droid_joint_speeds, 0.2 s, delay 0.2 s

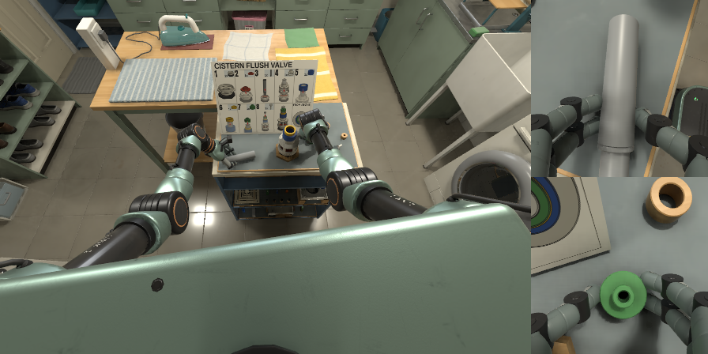R joints 32 0 45 -17 -58 119, 640 -295 891, 32 -25 -91, -39 -91 11, 35, tips 0 -24 144, 12 27 146, -12 28 147. L joints 33 -7 42 23 -69 5, 583 62 894, 9 -46 -88, -99 -17 -1, 26, tips 0 21 144, 12 -23 146, -12 -22 146. Torso joints 919. Base. Camera 114 -9 1659, 43 -7 -90, -15 -99 0

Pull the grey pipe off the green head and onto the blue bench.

[-0.08, 0.00, 0.21, 0.02, -0.12, -0.04, 0.60, 0.000, -0.036, 0.006, 0.000, 0.027, 0.001, 0.000, 0.027, 0.000, -0.06, 0.00, 0.16, -0.02, -0.09, 0.04, 0.67, 0.000, 0.042, 0.005, 0.000, -0.028, 0.000, 0.000, -0.029, 0.001, 0.000, 0.000, 0.000, 0.00]
